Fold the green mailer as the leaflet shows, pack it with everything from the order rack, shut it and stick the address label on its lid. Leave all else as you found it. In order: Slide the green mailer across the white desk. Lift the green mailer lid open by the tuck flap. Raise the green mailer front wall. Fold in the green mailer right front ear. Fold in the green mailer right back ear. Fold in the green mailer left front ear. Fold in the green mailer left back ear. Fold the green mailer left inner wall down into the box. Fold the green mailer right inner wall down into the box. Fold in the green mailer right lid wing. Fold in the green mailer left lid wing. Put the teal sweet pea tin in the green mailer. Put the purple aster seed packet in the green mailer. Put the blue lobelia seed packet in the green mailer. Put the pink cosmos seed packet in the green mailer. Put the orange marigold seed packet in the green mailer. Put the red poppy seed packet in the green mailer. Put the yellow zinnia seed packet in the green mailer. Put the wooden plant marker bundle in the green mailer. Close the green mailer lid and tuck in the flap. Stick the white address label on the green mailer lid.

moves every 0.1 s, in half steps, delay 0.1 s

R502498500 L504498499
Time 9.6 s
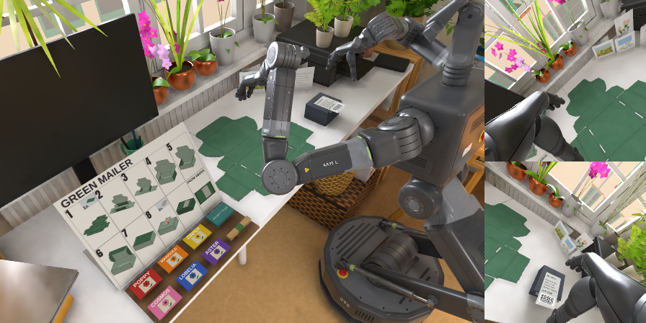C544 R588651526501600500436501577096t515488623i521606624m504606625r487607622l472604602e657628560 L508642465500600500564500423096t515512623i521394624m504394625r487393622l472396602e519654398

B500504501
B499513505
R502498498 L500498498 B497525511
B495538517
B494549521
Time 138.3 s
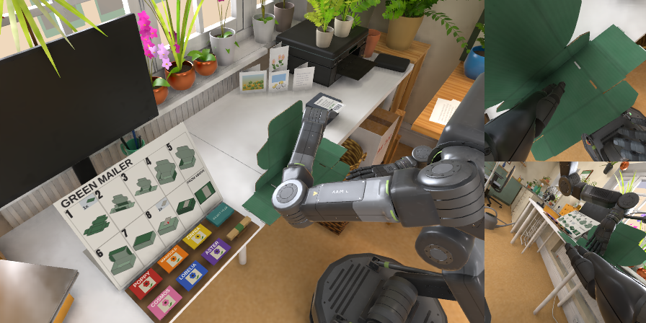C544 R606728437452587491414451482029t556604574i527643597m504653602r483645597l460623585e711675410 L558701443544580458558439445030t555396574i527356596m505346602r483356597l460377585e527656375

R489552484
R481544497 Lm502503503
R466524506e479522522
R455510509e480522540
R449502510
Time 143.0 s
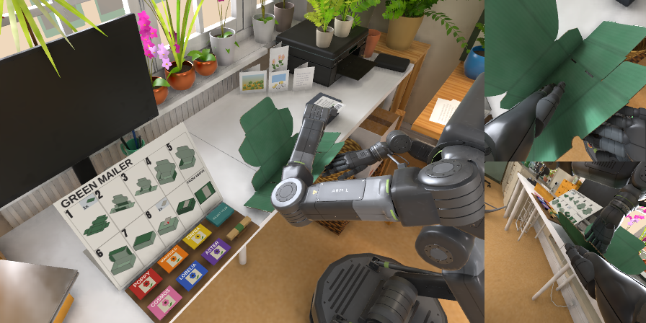C544 R584713446471596497405471492029t556604574i527643597m504653602r483641603l462623585e693688426 L557698444542581460559442444033t555396574i527355595m505341594r482355597l460377585e526655375

R488500512l495504493 Lm499518519r500501501
R489498510l495503494 L506518487i500502503m499517518
R491496510500500498500l495502497 Li500502503m499518519
R491498510l495503494 L508518487m499519519
Rr500499500l494504493
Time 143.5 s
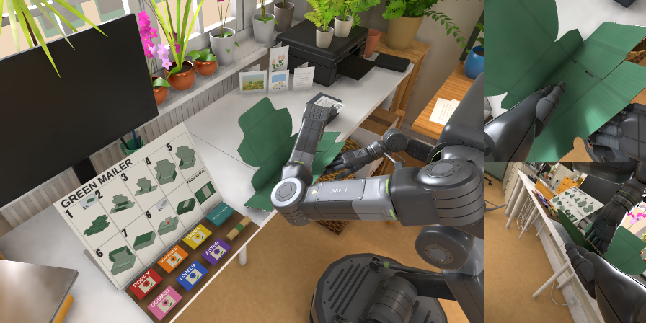C544 R583714448473596497404473492029t556604574i527643597m504653602r483642601l460622587e690689428 L557698444542582460559442443032t555396574i527356596m505342596r482355598l460377585e526655375

Rr499503496 L508518487m499520520
Lm499521520
L508518485m499521521
Rl497504495 Lm499522521
Lm499522521r500499500
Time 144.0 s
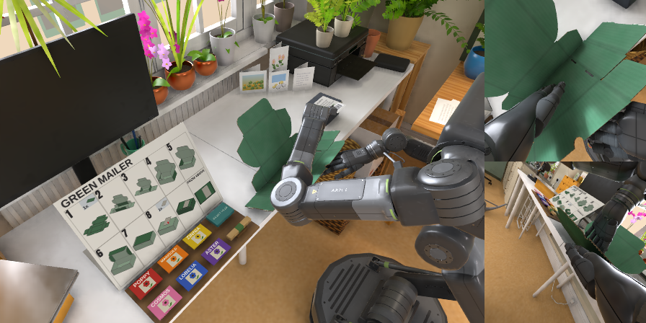C544 R583714448473596497404473492029t556604574i527643597m504653602r482642601l459623584e690689428 L557697444542582460559442443031t555396574i527357597m505343598r482356598l460377585e526655375

Rr500503496 Lm499524522
Rl498504494 L508518487
Lm499525522
L508516487488500490500m499526523r500500499
Rl498504495 L506514487493500495500m499526522
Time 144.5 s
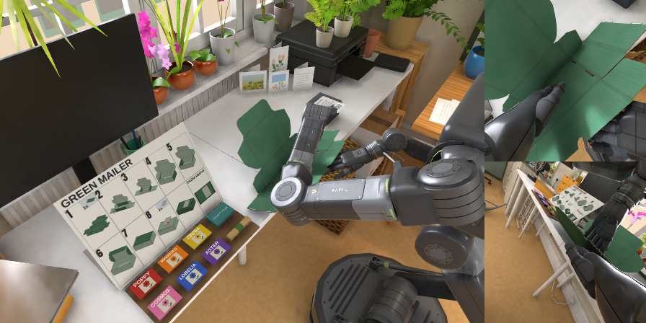C544 R583714448473596497404473492029t556604574i527643597m504653602r483642601l459623584e690689428 L557697444542582460559442443030t555396574i527358598m504345600r482355598l460377585e526654375

L506510489495502497500i500500499r500500499
Rl499502496 L506508489i500499499
Rl499501498 L507508491490500491500i500499498m501516512r500500501
Rl500500499 L505506491i500499499m502511508
R498498500l500503495 Lm502507506
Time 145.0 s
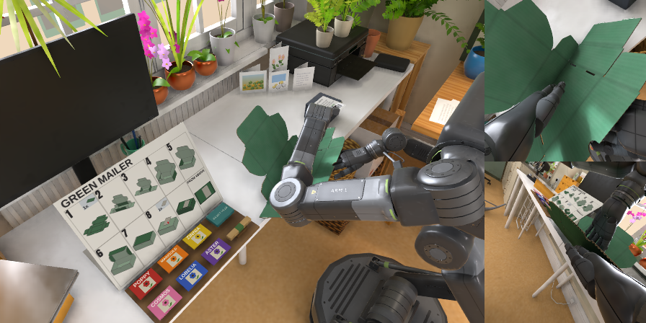C544 R582714448473596497404473492029t556604574i527643597m504653602r483642601l459623585e690689428 L557697444540583462560445442023t555396574i527357597m503359613r482354597l460377585e526654375

Lm502505504
Lm502506504r500500499
Rl500504493 Lm502503502r500499499
Rl500504493 Lm502503502r500500499
R498500500l500503493 Lm503499500
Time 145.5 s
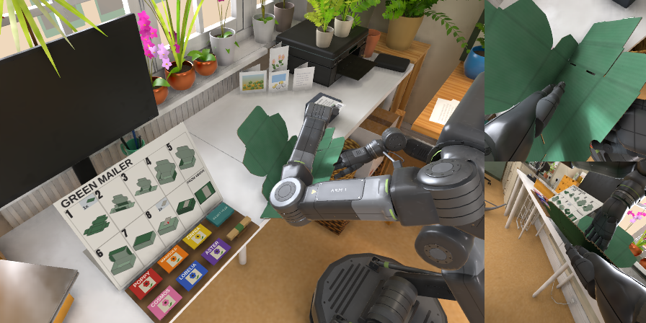C544 R582714448473596497404473492029t556604574i527643597m505653602r483642601l459623585e690689428 L557697443541582461560443443024t555396574i527356597m503358613r482354597l460377585e526654375

R502508498501498504500l500503493 Lm503498499
R503518495501498508500 Lm503497498
R507524493502496510500l500502495 Lm503498498
R507524493500496510500l500502496 Lm503497497
R507524495500496510500l500502498 Lm502497496
